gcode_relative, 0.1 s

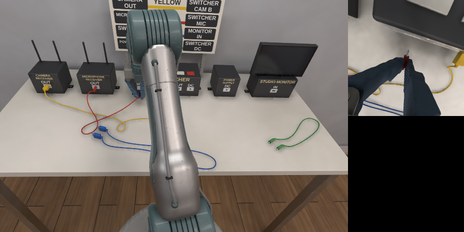R 553 338 49, 0 0 -100, 35 -94 0, 7. Base. Camera -135 -13 637, 71 19 -68, 31 -95 5

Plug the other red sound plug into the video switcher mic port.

G91 G1 X5.2 Y1.8 Z-0.4 A0.0 B0.0 C0.0 S3.4
